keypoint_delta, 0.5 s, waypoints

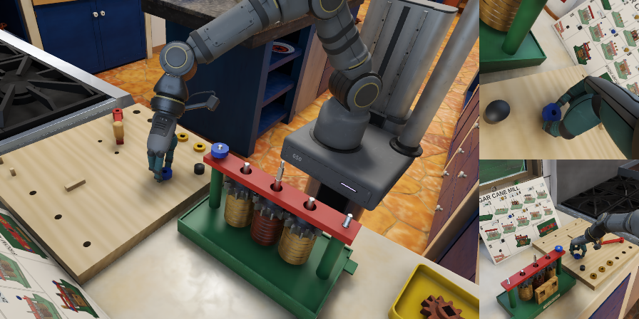R -104 430 496, 0 100 0, -26 0 -96, 15, tips 13 19 104, 13 56 105, 5 38 53. Base. Camera 471, 7 61 79, 99 -11 0

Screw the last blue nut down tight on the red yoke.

R499489500497501486505501514t501510498i501491497m500499501
